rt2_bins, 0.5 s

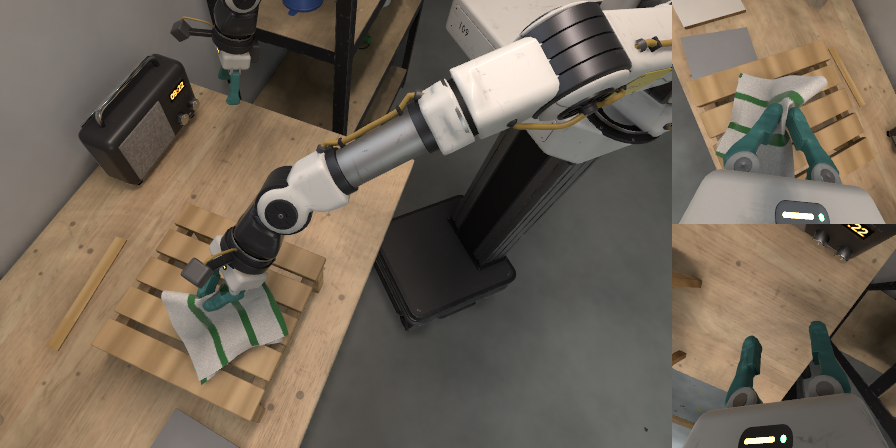R 601 -202 195, 26 -1 -97, -4 -100 0, 54. L 734 201 220, 67 12 -73, 17 -99 0, 4. Camera 658 425 771, -20 -42 -88, -92 38 3

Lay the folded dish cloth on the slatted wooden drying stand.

0 128 128 128 128 128 128 64 136 85 89 128 128 128 233
